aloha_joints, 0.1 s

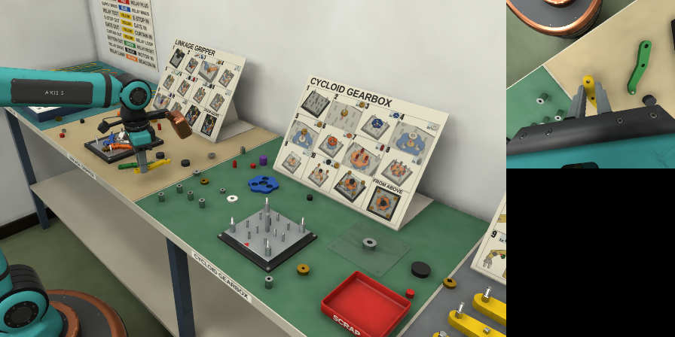R joints 26 -18 123 0 76 10, 422 -175 902, 0 0 -100, 59 81 0, 17. Base. Camera -370 -927 1498, 77 39 -50, 45 -89 0
[0.450, -0.315, 2.139, 0.000, 1.320, 0.183, 0.16, 0.000, 0.000, 0.000]

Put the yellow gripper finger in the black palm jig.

[0.443, -0.316, 2.125, 0.000, 1.335, 0.190, 0.00, 0.000, 0.000, 0.000]
